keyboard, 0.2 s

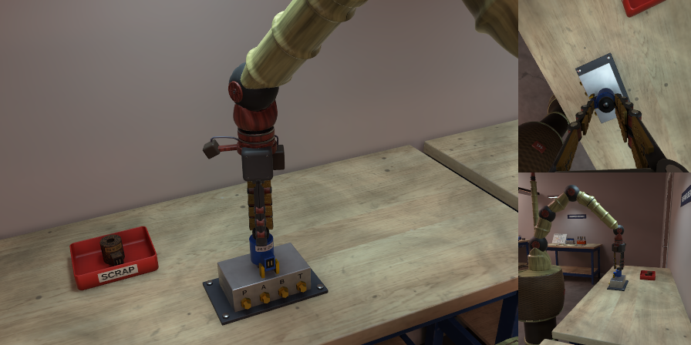R -27 571 874, -1 100 0, -1 0 100, 43. Camera 720, -2 46 89, 100 5 0

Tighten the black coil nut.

> s1 q24
